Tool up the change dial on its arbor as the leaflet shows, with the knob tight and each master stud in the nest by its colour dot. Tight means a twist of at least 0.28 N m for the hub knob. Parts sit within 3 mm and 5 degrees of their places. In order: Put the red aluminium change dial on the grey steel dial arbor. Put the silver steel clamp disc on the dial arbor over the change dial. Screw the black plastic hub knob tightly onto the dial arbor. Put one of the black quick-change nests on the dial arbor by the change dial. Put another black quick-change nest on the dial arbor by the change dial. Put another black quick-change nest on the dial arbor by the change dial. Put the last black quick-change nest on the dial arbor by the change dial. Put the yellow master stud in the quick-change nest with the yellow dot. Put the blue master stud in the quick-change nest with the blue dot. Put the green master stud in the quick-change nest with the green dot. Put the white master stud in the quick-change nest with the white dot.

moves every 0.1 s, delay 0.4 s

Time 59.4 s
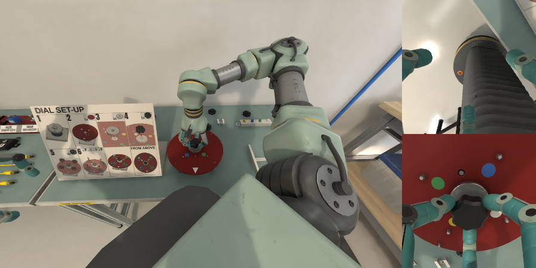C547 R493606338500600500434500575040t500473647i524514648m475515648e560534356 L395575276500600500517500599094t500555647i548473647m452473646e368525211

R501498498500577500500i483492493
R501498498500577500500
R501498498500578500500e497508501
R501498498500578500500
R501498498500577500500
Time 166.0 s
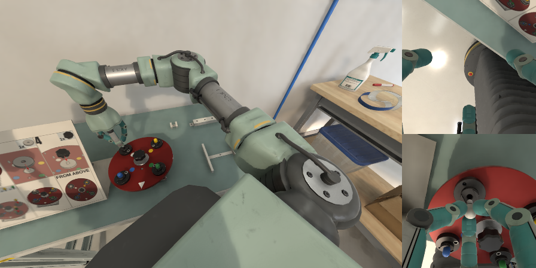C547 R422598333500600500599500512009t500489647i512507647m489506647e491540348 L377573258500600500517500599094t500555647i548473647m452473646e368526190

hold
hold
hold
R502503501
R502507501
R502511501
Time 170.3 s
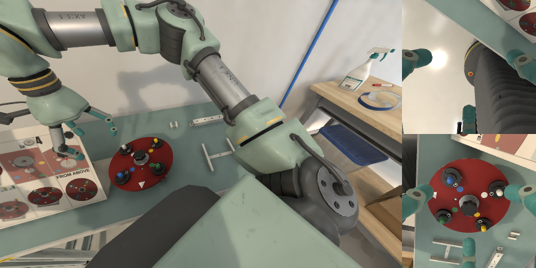C547 R424570312500600501499499600090t500447647i546527647m455526647e489515337 L376573259500600500517500599094t500555647i548473647m452473646e368526190

hold
hold
hold
hold
hold
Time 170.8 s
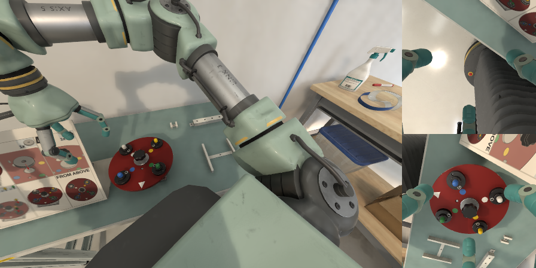C547 R422568307500600500488500599090t500447647i546527647m455526647e487514335 L377573259500600500517500599094t500555647i548473647m452473646e368526190

hold
hold
hold
hold
hold
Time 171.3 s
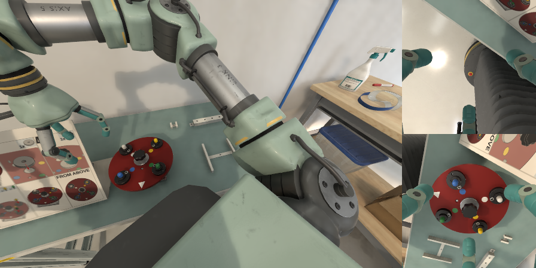C547 R422568308500600500488500599090t500447647i546527647m455526647e487514335 L377573259500600500517500599094t500555647i548473647m452473646e368526190

hold
hold
hold
hold
hold
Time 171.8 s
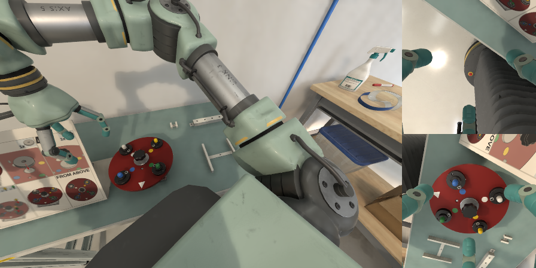C547 R422568308500600500488500599090t500447647i546527647m455526647e487514335 L377573259500600500517500599094t500555647i548473647m452473646e368526190

done
